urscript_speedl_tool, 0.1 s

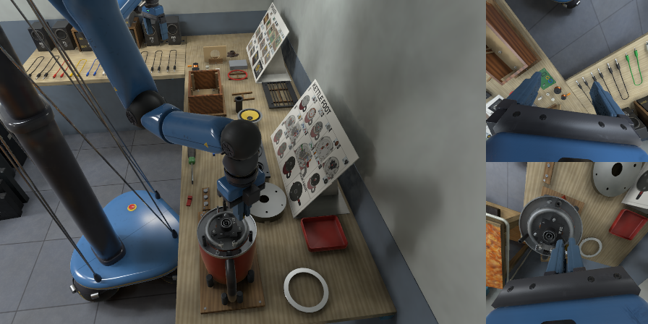R -4 590 428, 0 100 0, 80 0 60, 10. L -395 570 1411, 0 100 0, -80 0 60, 94. Base. Camera 841, 0 70 71, 100 0 0

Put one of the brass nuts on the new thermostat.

speedl(in_tool([0.003, -0.001, -0.003, 0.00, 0.00, 0.00]), a=5) # right
rq_move(254) # right
speedl(in_tool([0.000, 0.000, 0.000, 0.00, 0.00, 0.00]), a=5) # left
rq_move(0) # left
set_base([-0.041, 0.158, 0.01])
